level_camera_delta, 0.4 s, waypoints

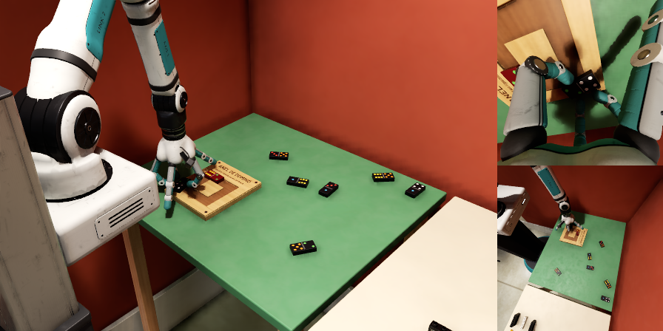R -209 750 1108, 0 100 0, -89 0 45, 41, tips 0 -28 133, 113 -37 129, 17 23 132, -17 23 133, -113 -36 129. Base. Camera 1535, -2 53 85, 100 3 0

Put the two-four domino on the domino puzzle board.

R500509499500500500501t500500500i500500500m500500499r500500500l500500500
